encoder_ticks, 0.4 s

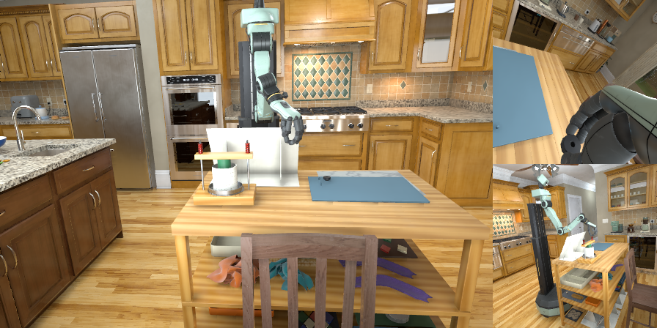R joints 5 23 103 22 -94 -30, 665 38 232, 1 0 -100, 84 54 1, 24, tips 19 35 148, 31 79 150, 8 78 150, -14 52 67. Torso joints 842. Base. Camera 1943 -246 496, -96 7 -27, 9 100 -3
2108,2305,3216,2296,982,1704,24,19,35,148,31,79,150,8,78,150,-14,52,67,842,0,0,2048

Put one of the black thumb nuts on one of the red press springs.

2222,2417,3083,2434,878,1473,9,20,49,144,29,71,148,8,71,147,-14,52,67,842,0,0,2048
